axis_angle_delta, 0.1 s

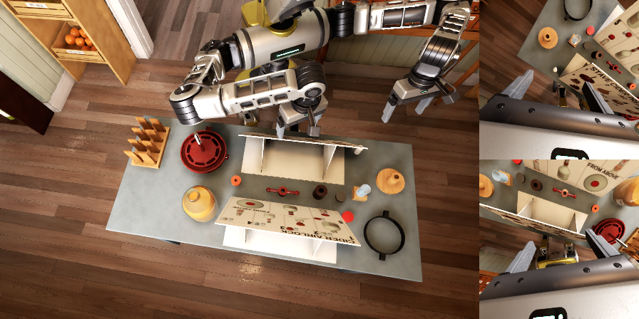R 375 -75 1227, -1 0 -100, 8 -100 0, 98. L 424 241 1199, 20 -2 -98, -7 -100 1, 96. Base. Camera 702 -306 1922, -38 6 -92, 31 95 -7

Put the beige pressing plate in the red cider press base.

right position: 2.1 1.3 -1.4; rotation: 0.17 -0.26 0.95 1.6; gripper: 9.4
left position: 1.8 2.9 -3.1; rotation: -0.06 -0.96 -0.29 5.2; gripper: 9.2
base: 0.0 0.0 0.0
